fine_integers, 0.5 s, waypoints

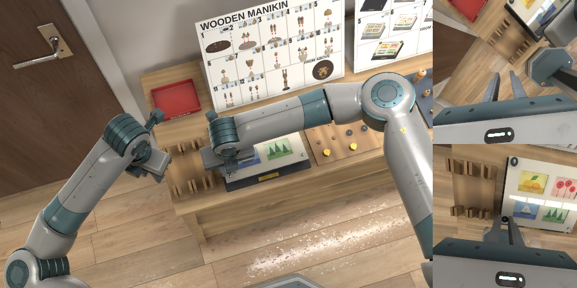R 567 61 73, 0 0 -100, 1 -100 0, 18. L 576 254 193, 0 0 -100, -64 -77 1, 29. Base. Camera 218 136 1233, 35 -5 -94, -28 -96 -5
56722,6110,7318,-31393,-107,10,1811,57556,25412,19269,29493,-10692,-54,2871,0,0,0

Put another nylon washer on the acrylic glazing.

56177,6001,7116,-31384,-105,-9,1153,57560,25409,19263,29503,-10696,-58,2871,-10,12,5
